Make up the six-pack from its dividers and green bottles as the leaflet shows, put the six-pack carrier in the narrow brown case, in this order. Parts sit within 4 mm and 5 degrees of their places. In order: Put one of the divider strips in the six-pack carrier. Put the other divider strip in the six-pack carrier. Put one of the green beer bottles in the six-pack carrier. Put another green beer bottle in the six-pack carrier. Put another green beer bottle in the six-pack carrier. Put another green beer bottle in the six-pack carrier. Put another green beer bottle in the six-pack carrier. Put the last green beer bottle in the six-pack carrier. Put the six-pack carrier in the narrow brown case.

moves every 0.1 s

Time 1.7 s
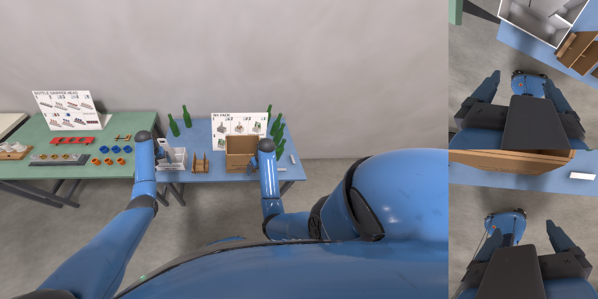C553 R546688350500600500596500528094e548653273 L409688362500600500596500528094e430633285 E484554

R500500500500500500493
R500496500502502500500 L493499494
R500489499504506501482 L481499485
R500485496506510502500 L470499476
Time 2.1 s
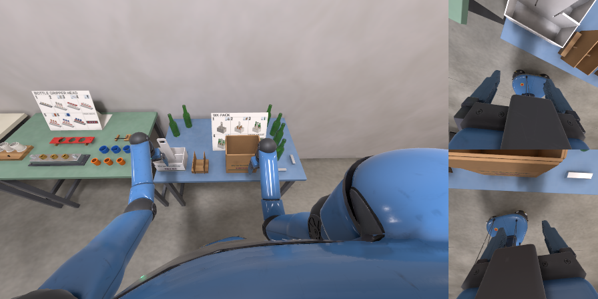C553 R546686350499600503597500523077e548653272 L405688359500600500596500528094e428635282 E484554

R500486492508513502488 L462499469
R501492487509514501500 L457498466
R502499481509514500489 L457499466
R502507476509514500500 L457499466
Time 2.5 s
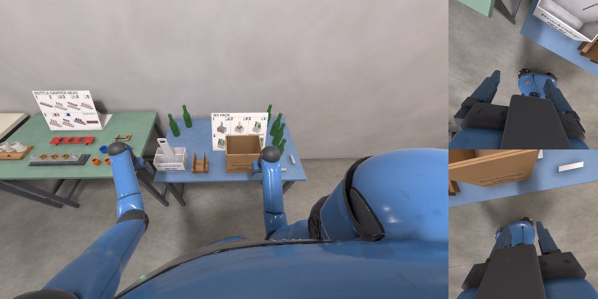C553 R547683343500598518600500500054e548654261 L385688343500600500596499528094e422639274 E484554

R503514473509514500489 L457498466
R504519474510514499500 L458499466
R504524478510514499489 L458499466
R503528483509514498500 L457499466
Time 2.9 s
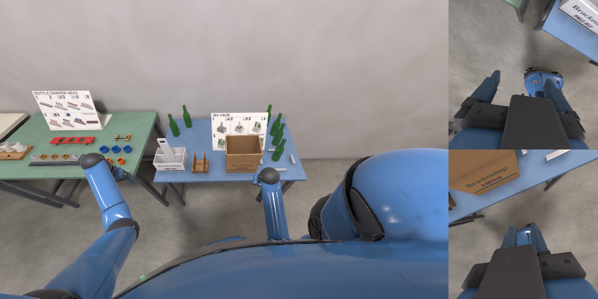C553 R548692333507595531598500479032e549652239 L366687328501600500596499528094e416641267 E484554

R502531488509514498495 L457499467
R502530493508512498500 L463499472
R502525497506509498500 L471499478
R501516500504505499500 L482499486
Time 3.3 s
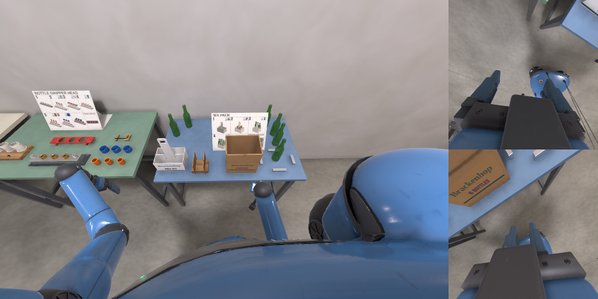C553 R549704330515591539593500463027e553649229 L351687317501600500596499528094e409640263 E484554

R501507500 L493499495
R501501500500501500500
hold
hold
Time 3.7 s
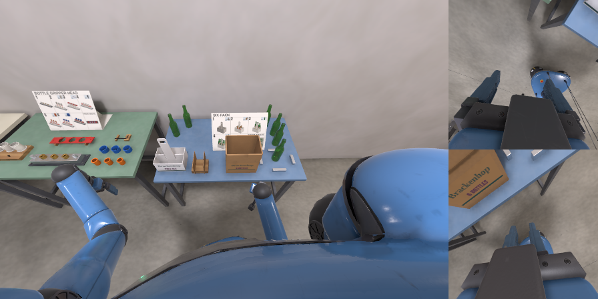C553 R549705330516591539592500462027e553649228 L350687316500600500596500528094e408639263 E484554

B502500502
B506502508
L500500500 B512504515
B519505522
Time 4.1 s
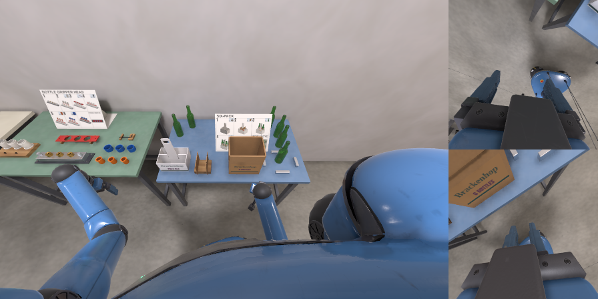C553 R548705331516591539592501462027e553649228 L350686317500600500596500528094e408640263 E484554

B524506529
B528508535
B532510538
R499500500 B535511542
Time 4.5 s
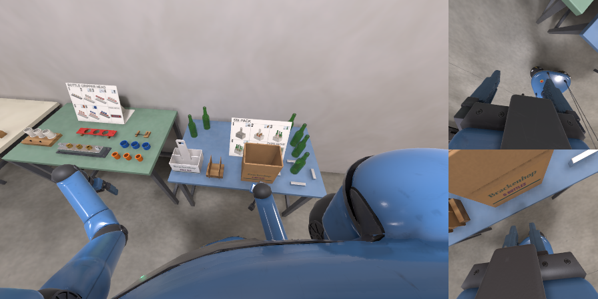C553 R549705330516591539592500462027e554649226 L350686316500600500596500528094e410640262 E484554

B536511544
B535511545
B535511544
B534510542
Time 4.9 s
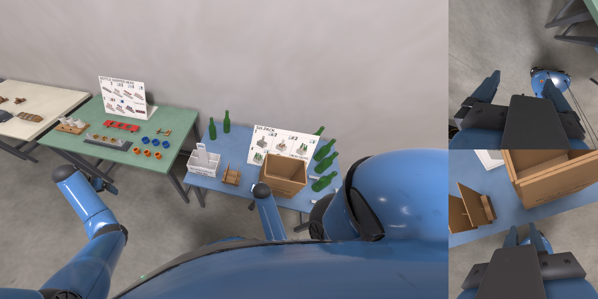C553 R549705330516591539592500462027e554649228 L351687316500600500596500528094e408640262 E484554

B531509538
B527508533
B523506528
B517504521
